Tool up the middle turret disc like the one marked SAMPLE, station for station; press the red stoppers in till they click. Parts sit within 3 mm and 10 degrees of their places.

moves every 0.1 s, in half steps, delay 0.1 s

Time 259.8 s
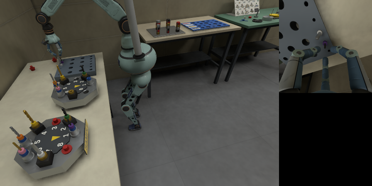C539 R336614521500600500424500565031t500476646i520512646m479512646e409505536

R501560498
R500562500
R500554500
R500540500
R500520500
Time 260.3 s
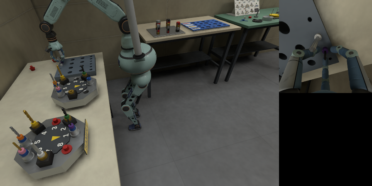C539 R337627520500600500424500565031t500476646i520512646m479512646e403511535

hold
hold
R500500500t500506498i492495497m508496497
R500498500t500514495i483490492m517490492
Rt500521490i475486485m525486485
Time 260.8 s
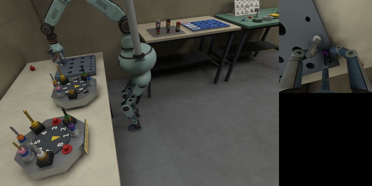C539 R337631520500600500424500565024t500479645i517510645m482510645e402512535

Ri480488487m520488487
Rt500516492i482489489m519489489
hold
hold
R500496500m519489488
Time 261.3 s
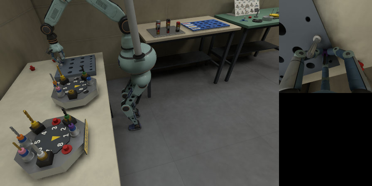C539 R337631520500600500424500565013t500484644i512507643m488507643e402512535

R502478501
R502458501
R503442499
R504432495
R515418483
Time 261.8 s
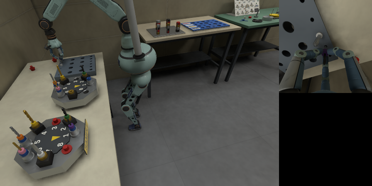C539 R337621520500600500424500565013t500484644i512507643m488507644e406508535

R529412467
R545418450
R557434438
R566448429
R570458425
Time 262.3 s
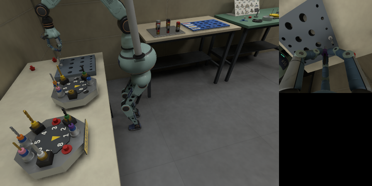C539 R348600508499600500424499565013t500484644i512507643m488507644e420498534

R570468425
R572474421
R574480422
R575482420
R575482420
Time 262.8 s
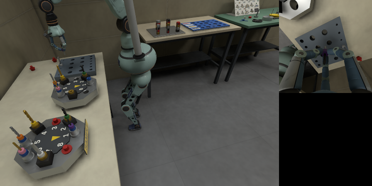C539 R368592487499600501424499565013t500484644i512507643m488507644e432491530

R572482421
R573484419
R575484418
R575482418
R572482421
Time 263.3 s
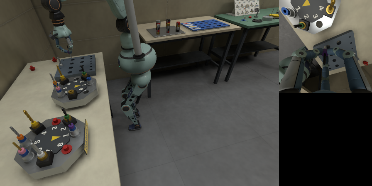C539 R388588465499600501424499565013t500484644i512507643m488507644e439490526

R573488419
R575496420499502497500
R573506419
R572518421498500499500
R565540431
